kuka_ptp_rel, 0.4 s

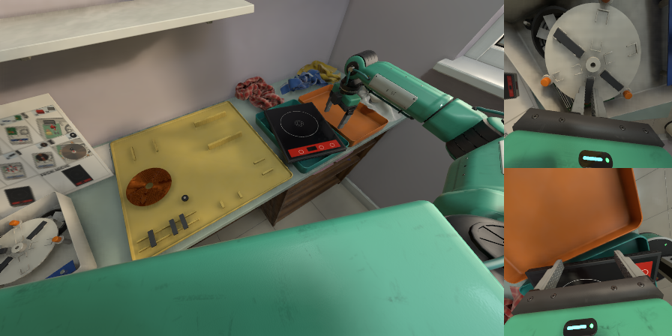R joints 68 61 -65 86 -101 94 108, 619 -469 885, 0 0 -100, -100 -7 0, 100. L joints 65 110 -84 109 -87 71 -89, 317 657 867, 0 -1 -100, -100 -4 0, 13. Torso joints 583. Base. Camera 123 -13 1362, 54 -11 -83, -20 -98 0

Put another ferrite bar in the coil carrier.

L: PTP_REL {A1 -0.05, A2 -0.08, A3 0.04, A4 0.17, A5 -0.08, A6 -0.02, A7 0.26}
L: GRIP(0.0)
